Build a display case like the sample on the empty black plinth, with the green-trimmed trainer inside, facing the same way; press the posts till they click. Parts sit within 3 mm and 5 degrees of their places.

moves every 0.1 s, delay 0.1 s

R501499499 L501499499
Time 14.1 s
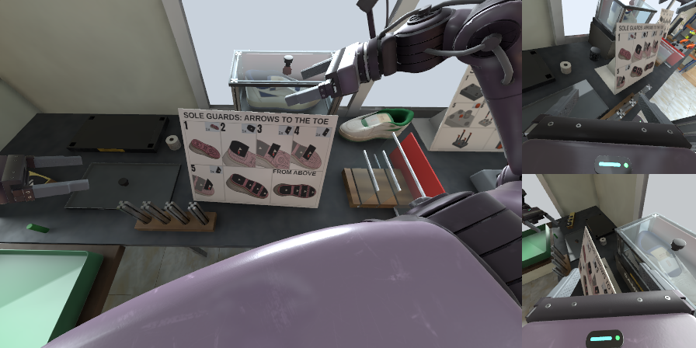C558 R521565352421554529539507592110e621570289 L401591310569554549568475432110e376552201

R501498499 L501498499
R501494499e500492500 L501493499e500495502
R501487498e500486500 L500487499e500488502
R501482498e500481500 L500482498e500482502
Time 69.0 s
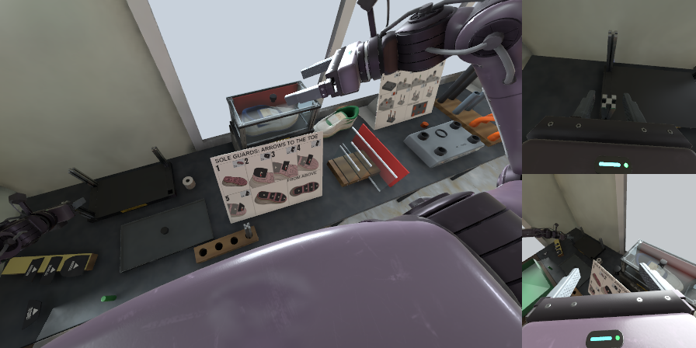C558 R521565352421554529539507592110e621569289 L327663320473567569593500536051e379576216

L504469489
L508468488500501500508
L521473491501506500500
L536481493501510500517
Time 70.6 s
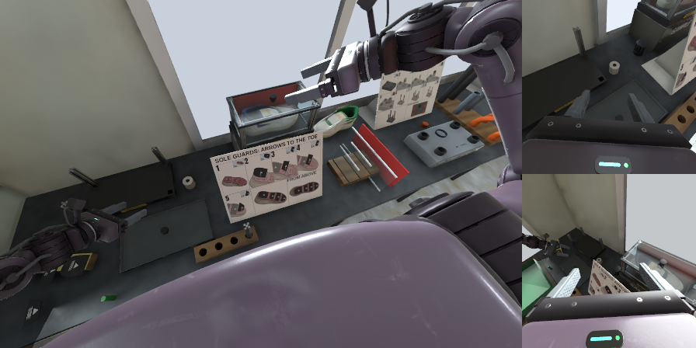C558 R521565352421554529539507592110e621569289 L401646309525566571594501466070e377556198

L556501492500516500500
L556501492500516500500
L556501491499516500500
L556501491499516500500
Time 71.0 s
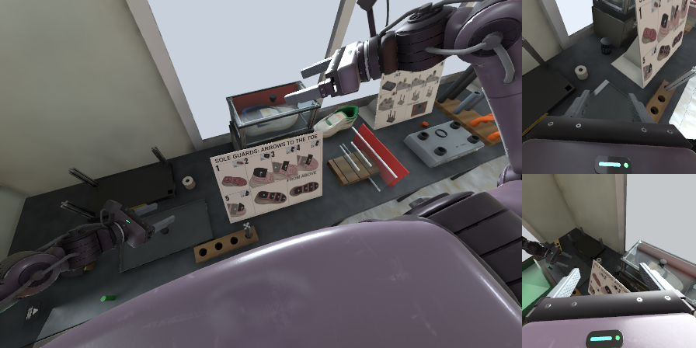C558 R521565352421554529539507592110e621569289 L426647306541566563583501445070e377561200

L556501491500516500500
L556501491500516500500e501522519
L556501490500515500500e502522522
L556500491500516500500
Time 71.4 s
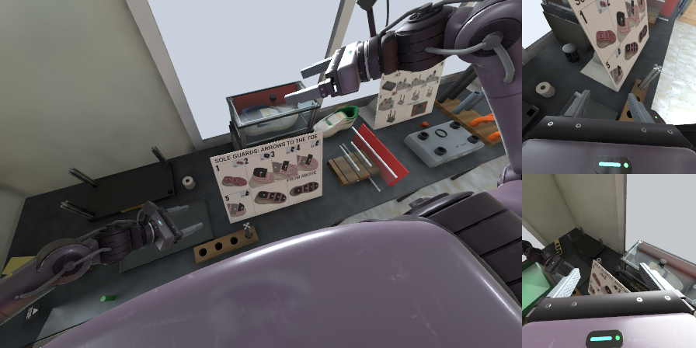C558 R521565352421554529539507592110e621569289 L451648303555567551568501426070e377570207

L555501490499516500500
L553501490499515500500
L549501491500514500500
L543501492500513500500
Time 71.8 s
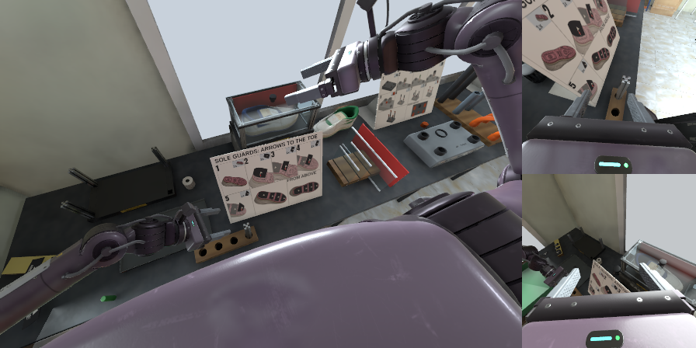C558 R521565352421554529539507592110e620569289 L475649299565567536549500413070e380581218

L532500493500510500500
L520499495500506500500
L510500497500503500500
L505500498
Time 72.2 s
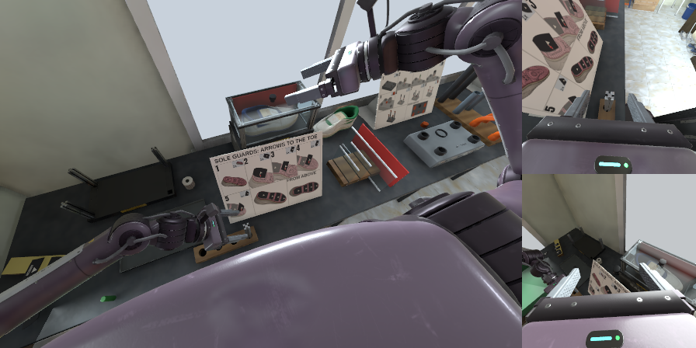C558 R521565352421554529539507592110e620569289 L487649297569567528537500407070e384589227

L502500498500501499500
hold
L499499499500500500500
hold
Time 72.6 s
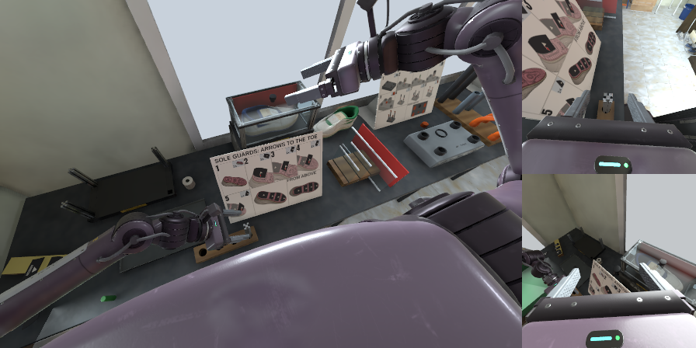C558 R521565352421554529539507592110e620569289 L488649297570567527536500407070e385590229

hold
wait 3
L498500498
hold
L499500498
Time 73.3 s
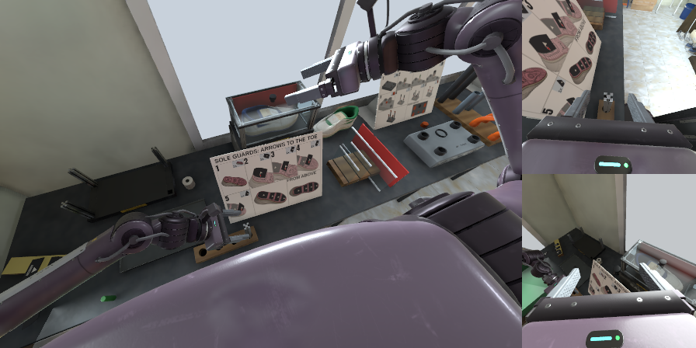C558 R521565352421554529539507592110e620569289 L488649297569567527536500407070e385590228

hold
hold
L505510500500500500479
L510521501500500500471
L512526503
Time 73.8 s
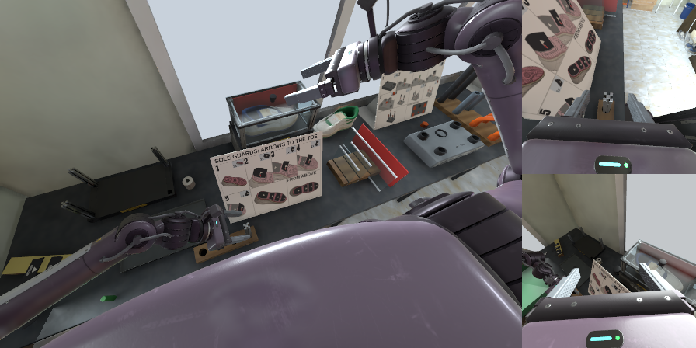C558 R521565352421554529539507592110e620569289 L489652297569567527536500407070e385591229

L511526504500500500473
L509522502
L506517501
L503511500
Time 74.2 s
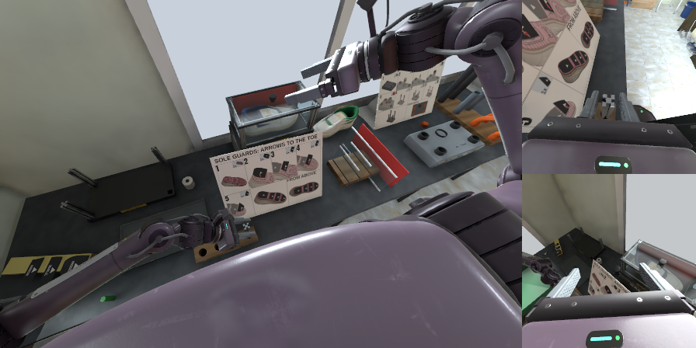C558 R521565352421554529539507592110e620569289 L494663299570567526536500407037e390597232

L501506499
hold
L499500499500500500503
L499499499500500500463
hold
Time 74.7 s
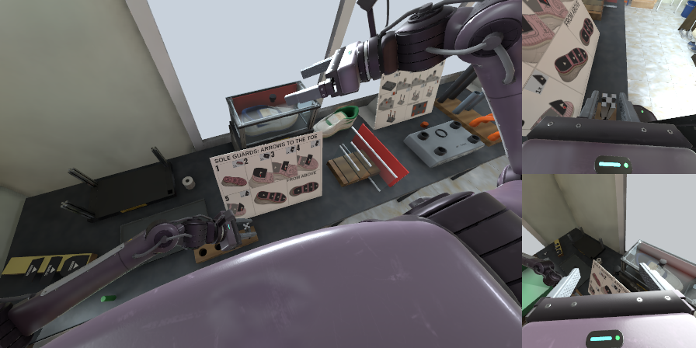C558 R521565352421554529539507592110e620569289 L495665299569567526536500407037e392599233

hold
hold
hold
hold
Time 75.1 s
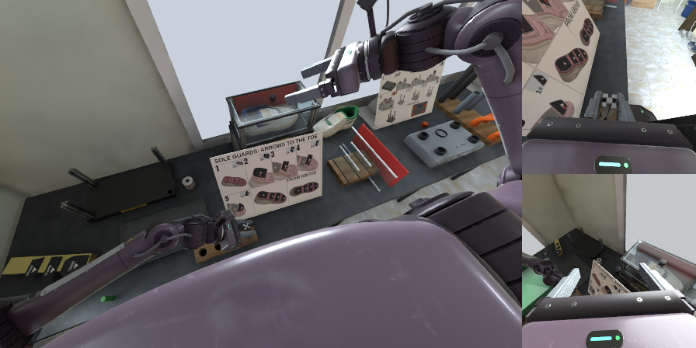C558 R521565352421554529539507592110e620569289 L494665299569567526536500407021e392599232

hold
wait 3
L500488498
L500476498
L499469499
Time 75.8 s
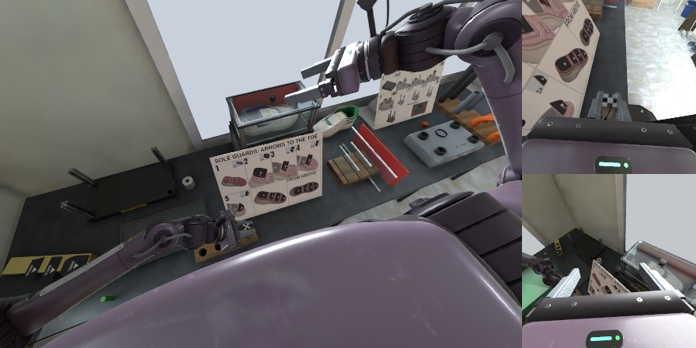C558 R521565352421554529539507592110e620569289 L495663299569567526536500407020e391598232

L499467499
L500464499
L500465499
L499471498
